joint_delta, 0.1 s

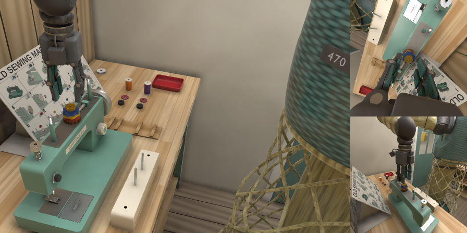R joints 122 77 39 125 84 70 161, 542 -429 281, 0 0 -100, 90 -44 0, 41. Torso joints 844. Base. Camera 634 266 694, -41 -70 -58, -89 45 9

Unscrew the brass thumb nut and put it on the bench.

R485493492496488480505493
